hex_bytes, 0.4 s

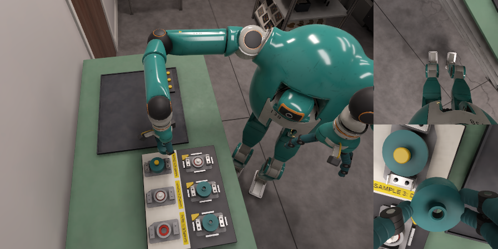R -78 804 414, -1 100 0, -48 -1 88, 45, tips 0 -31 145, 12 31 146, -12 31 146. L 356 609 279, 0 100 0, -87 0 49, 126, tips 0 75 145, 12 -74 147, -12 -74 147. Base. Camera 916, 0 85 53, 100 -1 0

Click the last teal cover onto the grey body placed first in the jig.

4DA4F58D17F98127E5C4F800800800800800800800800800800800800800800800000800800800800800800800800800800800800
